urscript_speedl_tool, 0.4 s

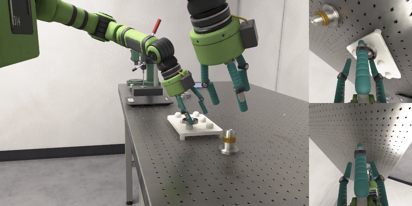R 151 108 522, 38 88 28, -71 47 -53, 61. L 127 240 859, 47 88 1, -88 47 -3, 59. Camera 310, 0 23 97, 100 0 0

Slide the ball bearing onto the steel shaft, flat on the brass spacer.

speedl(in_tool([0.000, 0.000, 0.000, 0.00, 0.00, 0.00]), a=5) # right
rq_move(104) # right
speedl(in_tool([0.164, -0.134, 0.005, 0.01, 0.07, 0.13]), a=5) # left
rq_move(135) # left
